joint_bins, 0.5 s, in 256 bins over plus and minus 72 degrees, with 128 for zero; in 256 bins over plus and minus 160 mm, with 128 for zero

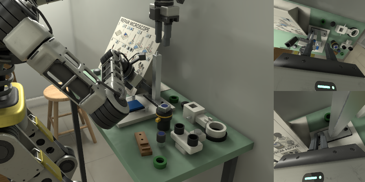R joints 38 20 -70 106 -1 -86 73, 480 -48 44, 72 -4 -70, -4 -100 2, 9. L joints 103 -13 -96 44 -75 93 -119, 505 -91 250, 0 0 -100, 8 -100 0, 40. Torso joints 405. Base. Camera 78 -847 484, 36 82 -44, 92 -40 -1

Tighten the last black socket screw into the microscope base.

132 146 127 135 148 162 101 55 128 128 128 128 128 128 128 92 128 128 128 128
